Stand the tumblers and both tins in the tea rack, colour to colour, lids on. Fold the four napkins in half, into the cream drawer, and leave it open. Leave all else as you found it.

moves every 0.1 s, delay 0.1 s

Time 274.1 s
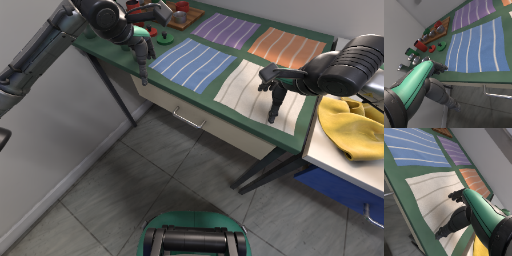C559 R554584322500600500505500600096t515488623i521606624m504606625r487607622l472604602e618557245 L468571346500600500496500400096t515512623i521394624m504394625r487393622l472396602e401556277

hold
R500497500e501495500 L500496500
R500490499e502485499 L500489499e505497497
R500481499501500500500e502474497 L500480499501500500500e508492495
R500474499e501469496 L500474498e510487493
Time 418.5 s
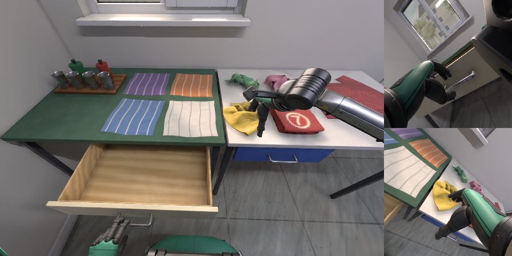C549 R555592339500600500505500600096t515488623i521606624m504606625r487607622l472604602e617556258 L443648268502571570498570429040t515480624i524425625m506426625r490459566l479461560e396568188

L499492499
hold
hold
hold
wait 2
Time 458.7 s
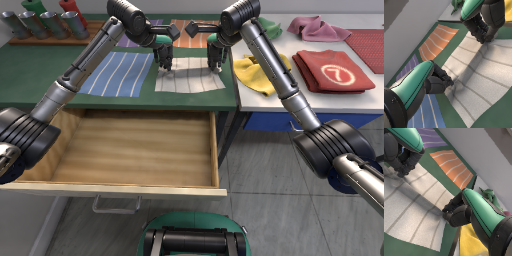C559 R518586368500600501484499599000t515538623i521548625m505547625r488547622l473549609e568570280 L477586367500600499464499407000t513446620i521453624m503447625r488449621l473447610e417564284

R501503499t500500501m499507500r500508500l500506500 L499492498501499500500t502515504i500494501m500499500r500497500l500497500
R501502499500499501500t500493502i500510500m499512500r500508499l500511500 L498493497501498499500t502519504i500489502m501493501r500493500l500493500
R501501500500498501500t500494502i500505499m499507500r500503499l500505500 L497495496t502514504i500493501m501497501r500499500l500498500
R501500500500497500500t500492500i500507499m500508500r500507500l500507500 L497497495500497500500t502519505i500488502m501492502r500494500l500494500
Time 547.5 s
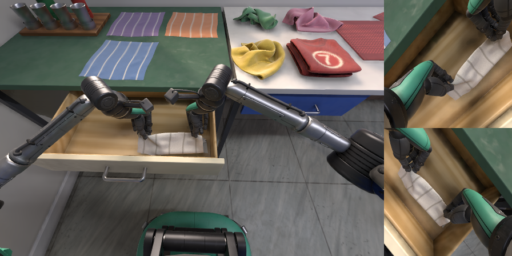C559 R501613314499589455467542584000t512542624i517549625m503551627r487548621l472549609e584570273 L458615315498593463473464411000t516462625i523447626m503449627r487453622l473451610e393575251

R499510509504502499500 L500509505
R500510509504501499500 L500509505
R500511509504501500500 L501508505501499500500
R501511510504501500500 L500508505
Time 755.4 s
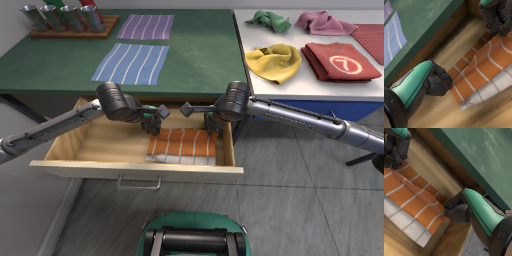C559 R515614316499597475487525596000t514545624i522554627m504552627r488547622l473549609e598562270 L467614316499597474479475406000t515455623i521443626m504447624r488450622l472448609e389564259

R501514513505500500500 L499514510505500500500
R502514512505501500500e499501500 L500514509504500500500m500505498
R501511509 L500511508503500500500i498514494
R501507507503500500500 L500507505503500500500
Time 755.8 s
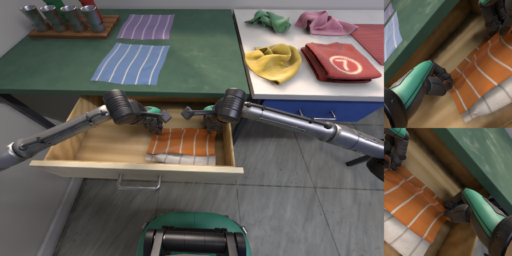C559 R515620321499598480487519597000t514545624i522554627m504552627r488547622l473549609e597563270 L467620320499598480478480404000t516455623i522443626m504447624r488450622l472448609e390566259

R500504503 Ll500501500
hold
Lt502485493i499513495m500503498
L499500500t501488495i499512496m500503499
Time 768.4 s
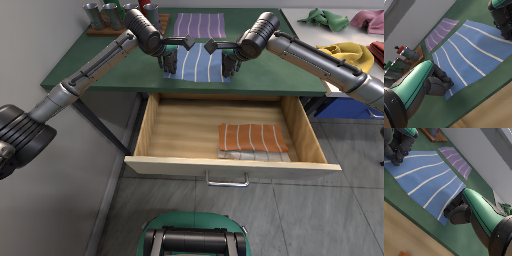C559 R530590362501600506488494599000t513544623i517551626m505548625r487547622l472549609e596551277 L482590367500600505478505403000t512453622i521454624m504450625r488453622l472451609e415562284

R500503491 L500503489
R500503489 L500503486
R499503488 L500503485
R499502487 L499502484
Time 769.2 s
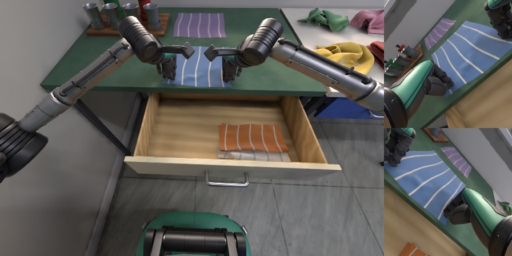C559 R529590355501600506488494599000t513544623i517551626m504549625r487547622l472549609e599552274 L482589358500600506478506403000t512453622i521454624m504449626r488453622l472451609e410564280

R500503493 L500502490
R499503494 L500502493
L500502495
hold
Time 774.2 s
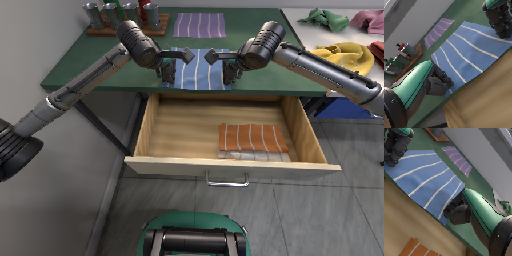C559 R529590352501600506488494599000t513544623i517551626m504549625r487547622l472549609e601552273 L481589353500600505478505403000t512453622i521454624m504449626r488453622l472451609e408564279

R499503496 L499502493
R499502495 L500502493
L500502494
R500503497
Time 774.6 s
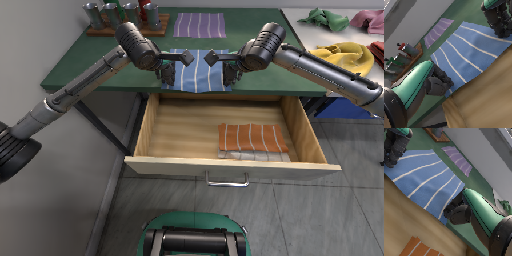C559 R529590350501600506488494599000t513544623i517551626m504549625r487547622l472549609e601552273 L481589351500600506478505403000t512453622i521454624m504449626r488453622l472451609e408565278

hold
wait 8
R500500499499501501500 L500500499
R500497499 L500497498t505488495i499509496m500507497
R500493498501500500500 L501494497502500500500t505487495m500508497
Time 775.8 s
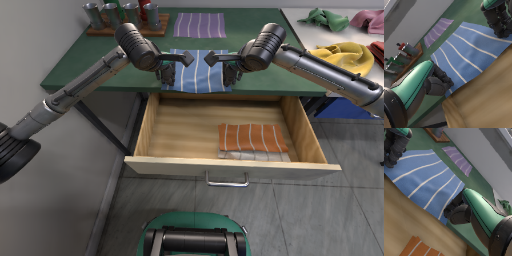C559 R529590350500600506488494599000t513544623i517551626m504549625r487547622l472549609e601552272 L481589351500600505478505403000t512453622i521454624m504449626r488453622l472451609e407565278

R500489496504500500500t504519492 L501491497504500500500t505486494i498509496
R500491493506500500500t504513495i503489496m500498498r500502500l500503500 L500493495506500500500t504492496i498505497m501504497r500497500l500497500
R500495492507500500500t503504499i503495498m500502499r500505500l499505500 L500495494508500499500t503500500i499498500m501500499r500495500l499495500
R500498492508500500500t502493501i502508501m499511502r500509500l500512501 L500498493509500499500t503511502i501489501m500492500r500489500l499490500
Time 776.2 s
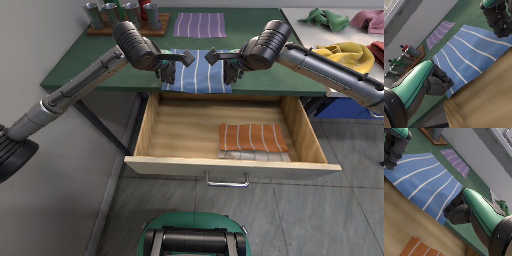C559 R529586349500599510488490599000t513543623i518551625m504549625r487547622l472549609e603551271 L482587350500600510478510403000t512453622i521454624m503450626r488453622l472451609e406564277

R500499492509500500500t501497501i501504500m500505501r500506500l500505500 L500498494509500500500t503507503i499494501m500497500r500495500l500495500
R499500492509500499500t501493501i501510501m500507500r500508500l501506500 L500499493508500500500t503512503i500488501m500493500r500493500l500493500
R499499492509500499500t501499500i501507501m500500499r500502500l501500500 L500498493508500500500t502505501i500494500m501498499r500498500l501497500
R499498492508500500500t500494500i500508499m500505500r500506500l501506500 L500499493508500500500t501508500i500491500m501493500r500493500l500493500
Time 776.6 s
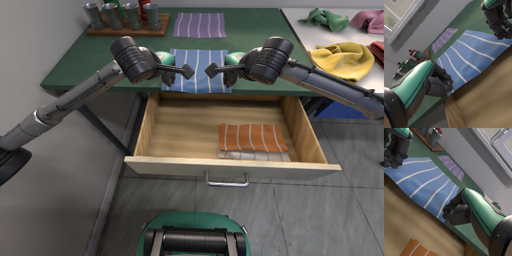C559 R529586346501597524488477597005t515536625i521555627m504557625r487558622l472559609e606553267 L481586347501597523478523405004t515463625i521444625m504443625r488443622l472441609e402566272

R500498492508500500500t500499500i500501499m500501500r500501500l500501500 L500498493509500499500t500502500i500498500m500499500r500498500l500498500
R500498493509500500500t500494500i500505499m500506500r500506500l500506500 L499499493509500499500t500506500i500494500m500494500r500494500l500494500
R499499492509500499500t500499500i500502500m500502500r500501500l500502500 L499499494509500500500t500502500i500498500m500498500r500498500l501498500
R499499492508500499500t500494500i500507500m500506500r500506500l500507500 L500499494508500500500t500505500i500495500m500495500r500495500l501495500
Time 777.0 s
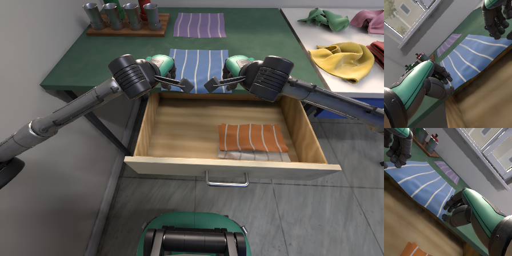C559 R529585344501594534488467594012t515533625i521560625m504560625r487561622l472562610e608554265 L481585345502594534479533408013t515467625i521439625m504439625r488438622l472436609e400567269

R500500492508500500500t500498500i500502500m500502500r500502500l500502500 L500499494508500500500t500502500i500498500m500498500r500498500l500498500
R500500493509500500500t500494500i500505500m500506500r500506500l500505500e505501493 L500499493509500499500t500505500i500495500m500495500r500495500l500495500
R500500493509500500500t500498500i500501500m500501500r500501500l500501500 L500500492509500500500t500502500i500498500m500498500r500498500l500498500
R500501494509500499500t500496500i500504500m500503500r500503500l500504500 L500502492508500500500t500503500i500497500m500497500r500497500l500497500
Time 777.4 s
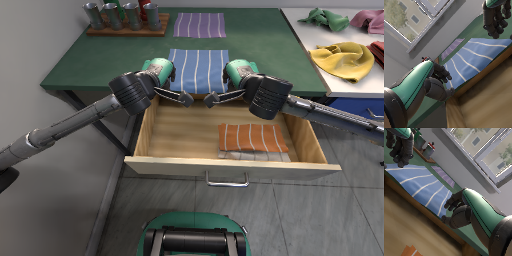C559 R529584341502589545488456589022t515529625i521565626m504565625r487566622l472568610e609556261 L481584343502589545479544413023t515472624i521434625m504434625r488434622l473432610e398569266

R500504494508500500500t500498500i500502500m500501500l500502500 L500504494508500500500t500502500
R500505495508500500500t500498500i500502500m500502500r500502500l500502500 L500505495509500499500
R500505495509500500500i500501500m500502500r500502500 L499506495509500499500t500502500m500499500r500499500l500499500
R500506495509500499500 L499506495509500500500e495502491
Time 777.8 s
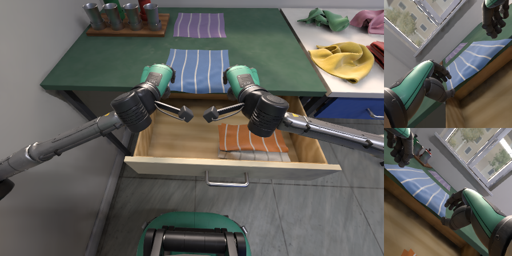C559 R529585339502583555488446583028t515525625i521568626m504568625r487569622l472571610e611558259 L481585341503583555479554419028t515475624i521431625m504431625r488431622l472429610e396571261

R500506494509500499500t500499500i500501500l500501500 L499506495509500500500i500499500m500499500
R500506495508500500500 L500505496508500500500
R499506495508500500500 L500505496508500499500
R499505496506500500500 L500504497506500500500
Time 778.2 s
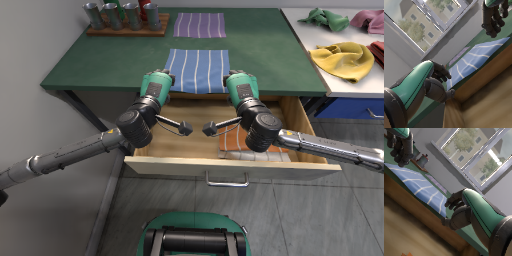C559 R529587337503575566487435575030t514525624i521570626m504570625r487570622l472572610e611561255 L481588340503575566479565427031t515476624i521430625m504430625r488430622l472428610e395573257

R499502497504500500500 L499503498504500500500
R500500499502500500500 L500501499
L500501499
hold
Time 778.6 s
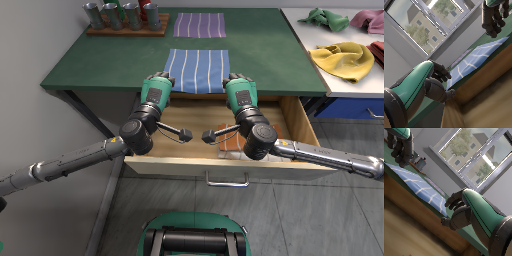C559 R528588336503572570487431571030t514524624i521570626m504570625r487570622l472572610e611562254 L481589339503572570479569430031t515476624i521430625m504430625r488430622l472428610e394573256

hold
hold
R500501503 L500501503
R501503506 L500503506
R501505509 L500505509
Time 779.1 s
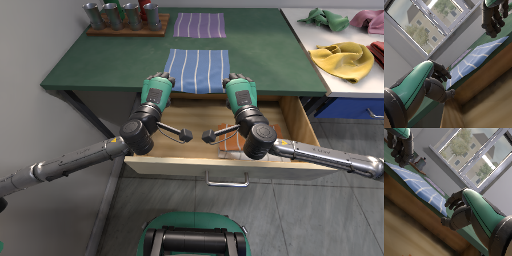C559 R528589337503572570487431571030t514524624i521570626m504570625r487570622l472572610e611563254 L481589340503572569479569430031t515476624i521430625m504430625r488430622l472428610e395574256

R501506510 L501507511
R500507511 L501507511
R500507511 L501507511
R500507511 L501507511
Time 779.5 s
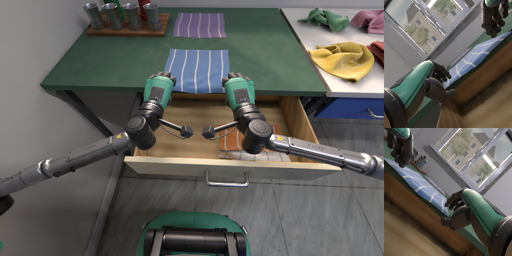C559 R529592342503572570487431571030t514524624i521570626m504570625r487570622l472572610e609564256 L481592344503572569479568430031t515476624i521430625m504430625r488430622l472428610e397575257

R501506511 L501507511
R500505509e497499505 L501505508
R500503506 L500503505
L500502502
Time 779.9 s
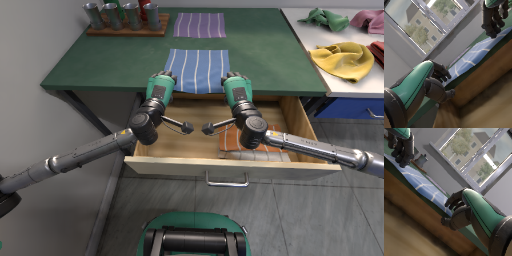C559 R529594346503572570487431571030t514524624i521570626m504570625r487570622l472572610e608564257 L482594348503572570479569430031t515476624i521430625m504430625r488430622l472428610e398576258

hold
L500502501500500500500i499500501
hold
hold
hold
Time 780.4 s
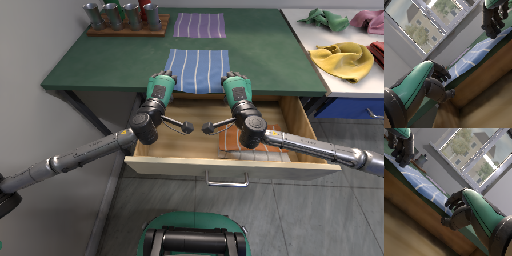C559 R529594346503572570487431571031t514524624i521570626m504570625r487570622l472572610e608564258 L482594348504571570480569431031t515476624i520430626m504430625r488430622l472428610e398576258

R500500502t501500500i499498500m500499500r500499500l500499500 L499501501t500499500i500501500m500501500r500501500
R500499503501500499500t501501500i500499500r500497500l500498500 L499500501t500498500i501502500m500502500r500502500l500502500
R500499504t501506499i500497499m500498499r500494500l500494500 L499500500t501496499i500504499m500501500r500506500l500506500
R500499503t500503500i500497500m500498500r500498500l500498500 L499499500t500498500i500503500m500502500r500502500l500502500
R500499503500501500500t500504499i500497500r500496500l500496500 Lt500496499i500504499m500501500r500504500l500504500
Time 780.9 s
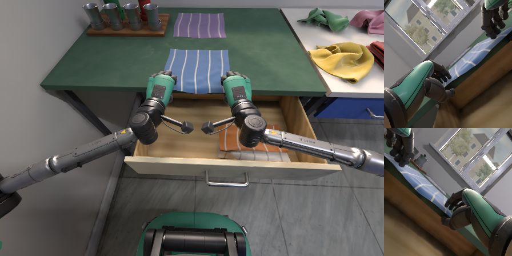C559 R529594347503571570486431571025t515528624i521568625m504568625r487566622l472568610e607564258 L482594348504571570479569431027t515473624i521431626m504432625r488434622l472432610e398576258

R500499502t500505499i500497500m500498500r500497500l500497500 Lt501492498i500507498m500502499r500503500
R500499501t500507498i500496499m500498499r500496500l501496500 L500499499t500498500i500504499m500503500r500501500l500501500
R500499500 L500499499t500498500m500501500r500502500l500502500
R500499499t500506499m500499500 L500498498t499503502i500500501r500501500
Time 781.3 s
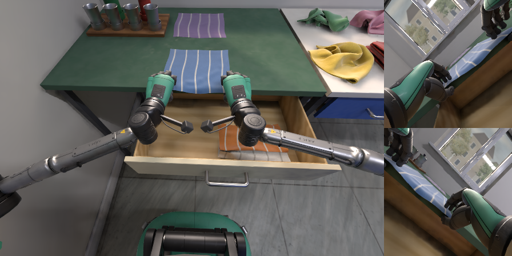C559 R529593347504571570487431571022t515529624i521565625m504566625r487562622l472564610e607564258 L481593348504572570479569430019t515469623i521434625m504434625r488436622l472434610e398576258

R500498498 Lt500499501i500504500m500504500
Rr500499500 Lt500500501i500501500m500501500r500502500l500502500
Rt500505499i500498500m500499500l500499500 Lt501490497i500506498m500503499r500503500l500503500
Ri500498500r500499500 Lt500499500i500503500m500502500r500500499l500499500
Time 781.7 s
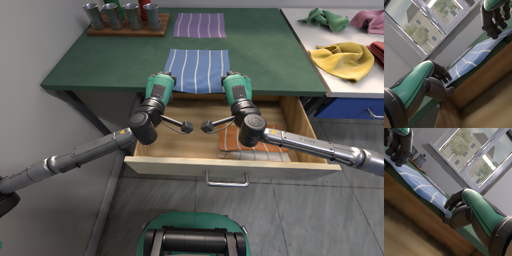C559 R529593347504571570487431571018t515531624i521563624m504565625r487561622l473563610e607564258 L481593347504572570479569430018t515469625i521436625m504436625r488439622l472437610e398575258

Rt500505499m500498500r500499500l500498500 Lt500495499i500503500m500501500r500502500l500502500
Rr500499500 Lt501491498i500505499m500502500
Ri500498500r500498500 L499500499t500502501i500501500m500500501r500501500l501501500
R499499498t500505499m500499500l500499500 L499499498t500499500i500504499m500501500r500503500l501503500
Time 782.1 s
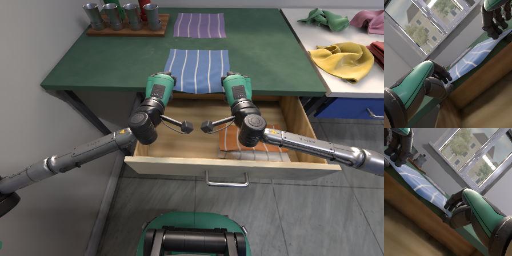C559 R529593347504571570487431571016t515532624i521562625m504563625r487560622l473561610e607564258 L481593347504571570479569431008t516462623i521438625m504439625r488441622l472439610e398575258

R499498497i500497500 L500499498t500498499i500505499m500502500r500503500
R500498496t500505499i500497499m500499500r500499500l500499500 L500499498t500495498i500506499m500502499r500503500
R501498496r500499500l500498500 L500499498t500495498m500502499
R500498497t500503500i500498500m500498500r500499500 L500499497t500495499i499505499l500501500
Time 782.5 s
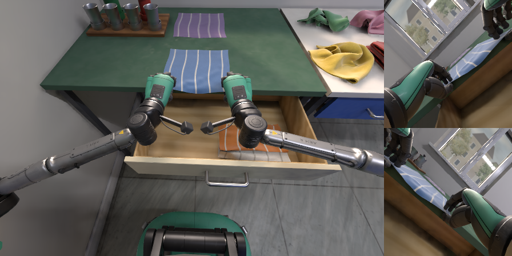C559 R529592345504571570487431571009t515537623i521560624m504562625r487558622l473560610e608564258 L481592347504572570479569430004t516459622i521440625m504440625r488444622l473442610e397575258

R499498498t500503500i500498500 L500498497t500496499i499506498m500501500
R499498498t500504499i500497500m500498500r500499500 L500498497t500496499m500502500r500501500
R499498498t500506498i500496499m500497499r500498500l500498500 L500498498t501495498i500506498m500502500l500501500
Rt501506498i500496499m500497499r500497500 Lt501494498i500506498m500502499r500501500
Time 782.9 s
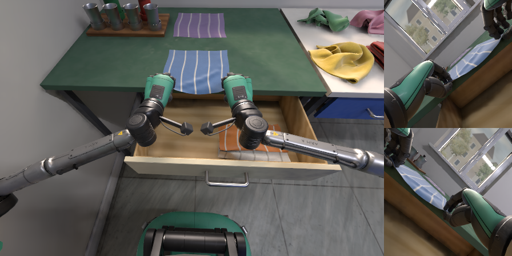C559 R529592344504571570487431571003t516541622i521557624m504560625r487557622l473559610e608564257 L481592346504572570479569430000t516456621i521442625m504442624r488445622l473442610e397575257

Rt501506498m500497499 Lt501493498i500507498r500501500
Rt501506498i500496499l500499500 Lt501492497m500502499l500501500
Rt501507497i499495498m500498499 Lt501491496i499508497r500501500
Rt501508497i499494498m500497499r500499500l500499500 Lt501490496i499509497m500502500l500501500
Rt501509497 Lt501489496i499510497m500502500
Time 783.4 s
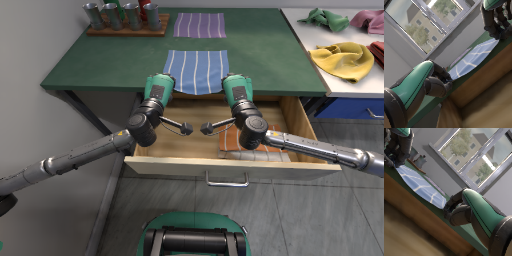C559 R528591344504571570487431571000t516543622i521556624m504556624r487554622l472556610e608564257 L481592346504572570479569430000t516454621i521443625m504444624r488446622l473444610e397575257

Rt501510496i500493497 Lt501488494i500510496m500503499r500501500
Rt501512495i500492497m500497499r500499500l500499500 Lt501487494i500512496m500503499l500501500
Rt501513495i500491497 Lt501486494r500501500
Rt502513494m500496499 Lm500503499
Rt502514494i499490497l500499500 Lr500501500l500501500
Ri499490496m501495499r500499500 Lm501504499
Rl500499500 Lr500501500l500501500
Rt502515494i499489496m500495498r500499500 Li499512495
Rl500499500 Lt501486493
hold
Rt502515493m501494498r500499500l500499500
Rt502516493
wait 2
Ri499488496r500499500l500499500
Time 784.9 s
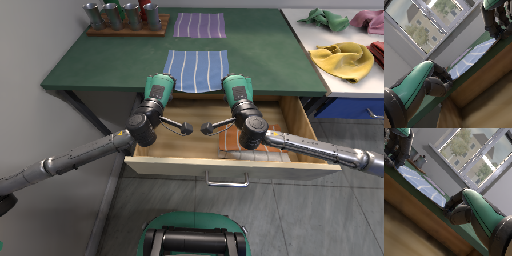C559 R529591344504571570487430571000t516544622i522555625m504556625r487550622l472552610e608564257 L481592346504572570479569430000t516454622i522444625m505445624r488448622l472446610e397575257

hold
Ri499488495
Rm500493497
R500500499 L500498500
R500498499499500500500 L500496500
R500492499498499500500 L500490500498500500500e498493506
R500485498496499500500 L500483499496500501500
R500477499493500500500 L500475499494500501500
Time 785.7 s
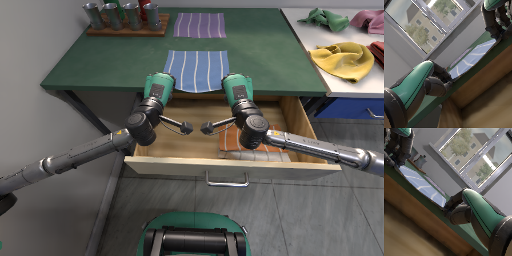C559 R528590344504572570486431572000t516545622i522555625m504554625r487550622l472552610e608563257 L481590346504572569479568430000t516454622i522444625m505445624r488448622l472446610e397574258

R501471500491500500500t502516493 L500470499491500500500
R501468500489500500500e503480511 L500467500489500500500
R501467499488500500500r500499500e503478512 L500467500488500501500t501486494
R499466498488500501500l501499500e500480513 L500467499489500501500
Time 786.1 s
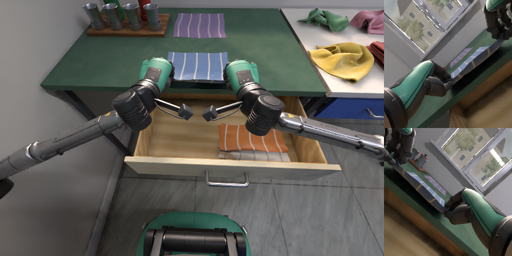C559 R529579343503581559486442580000t516545622i522555625m504552624r487550622l472552610e610555261 L481578345503581559479558421000t516453621i522444625m505445624r488448622l472446610e397568265

R499466499489500501500e498482512 L499465498489500500500
R498466499489500500500e496482514 L498465498489500500500m500504498
R498465498489500500500 L497465498489500501500
R498465498489500500500 L497467498489500501500
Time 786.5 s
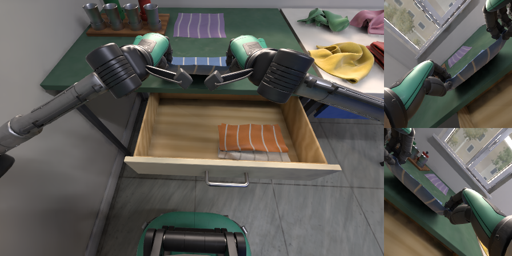C559 R528567343503588548487453587000t516546622i522555625m504552624r487549622l473551610e609550265 L481566344503588548479547414000t516453622i522444625m505445624r488448622l472446610e398563271

R499464499489500501500 L499467499489500500500
R499465499489500501500i498487495 L499468500489500500500
R498467498489500500500 L499468498489500501500e513479521
R497468496488500500500e488480516 L498468496489500501500e513477519
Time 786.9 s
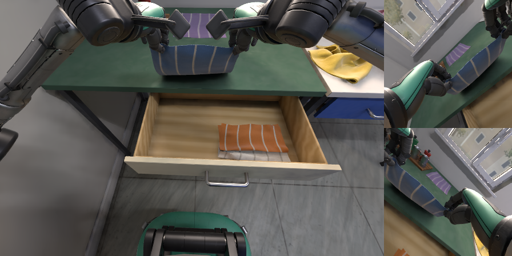C559 R528554341502594534487467593000t516546622i522555625m504552624r487549622l473551610e606543271 L480553343502594533478533408000t516453622i522443625m504445624r488448622l472446610e403557279

R497468495488500500500e487479515 L498468494488500501500
R497470495490500501500e487481513 L497470494489500500500
R497475495491500500500 L497474495491500500500
R498480496493500500500 L497481497493500500500
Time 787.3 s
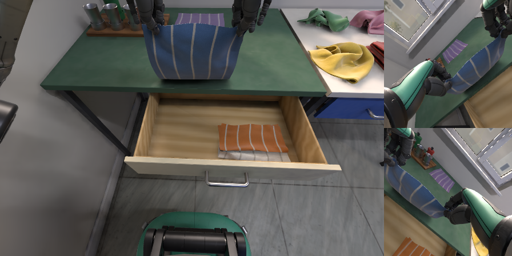C559 R527541339501598518487482597000t515546622i521555625m504552624r487549622l473551610e601535277 L479541341501598518478518404000t516453621i522443625m504445624r488448622l472446610e408549286

R498486497495500500500 L498486499495500501500e503485506
R499492499 L500492499e500488503
R500497500499500500500 L500496500499500500500
hold
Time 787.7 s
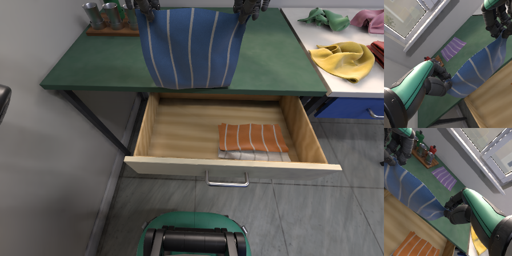C559 R526535338501599511487489599000t515546622i521555625m504552624r487549622l473551610e598532280 L478535339500599511478511403000t516453621i522443625m504445624r488448622l472446610e410543289

R500500499
hold
hold
hold
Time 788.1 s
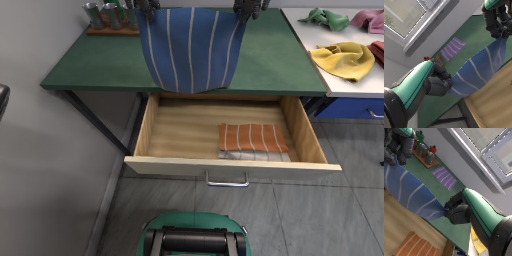C559 R526535338501599511487490599000t515546622i521555625m504552624r487549622l473551610e598531280 L478535340501599510478510403000t516453621i522443625m504445624r488448622l472446610e410543289

hold
hold
hold
hold
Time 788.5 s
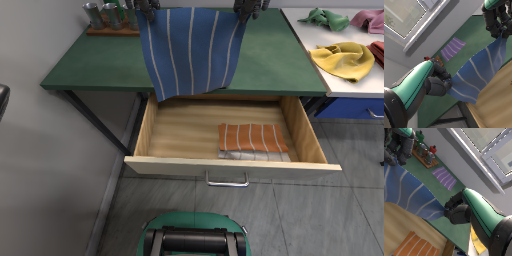C559 R526535338501599511487490599000t515546622i521555625m504552624r487549622l473551610e598531280 L478535340501599510478510403000t516453621i522443625m504445624r488448622l472446610e410543289

hold
hold
hold
hold
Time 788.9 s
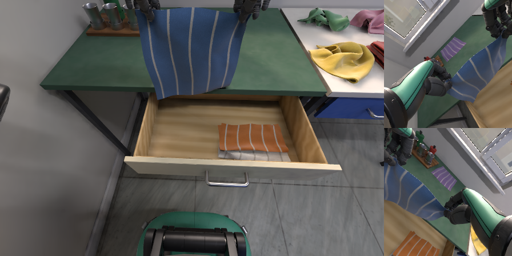C559 R526535338501599511487490599000t515546622i521555626m504552624r487549622l473551610e598531280 L478535340501599510478510403000t516453621i522443625m504445624r488448622l472446610e410543289

hold
hold
hold
hold
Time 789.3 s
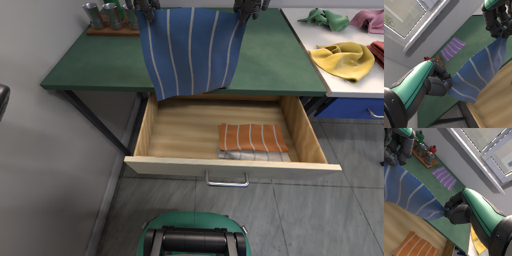C559 R526535338501599511487490599000t515546622i521555626m504552624r487549622l473551610e598531280 L478535340501599510478510403000t516453621i522443625m504445624r488448622l472446610e410543289

hold
hold
hold
hold
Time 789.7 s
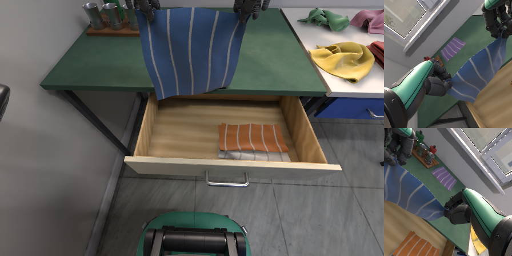C559 R526535338501599511487490599000t515546622i521555626m504552624r487549622l473551610e598531280 L478535340501599510478510403000t516453621i522443625m504445624r488448622l472446610e410543289

R499500496499500500500 L499500495499500500500
R498501491497500500500 L498500490497500500500e494494498
R497503484495500501500 L497502483495500500500e489490495
R496506480494500501500 L495505480494499501500e486488493
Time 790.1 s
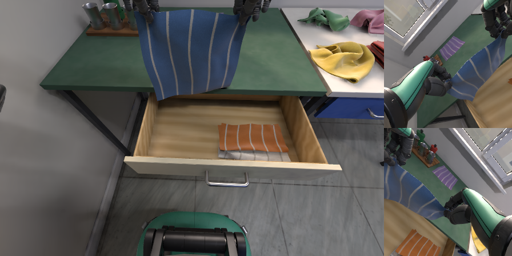C559 R525535335501600508487492599000t515546622i521555626m504552624r487549622l473551610e598531280 L478535337501600508478508403000t516453621i522443625m504445624r488448622l472446610e409542288

R496510480493500500500 L496509481493500501500e486490493
R496516483493500500500 L497514485493500500500e486492492
R497521489495500500500 L498519491495500500500e486496491
R499524493496500500500 L498522495496500500500e489501492
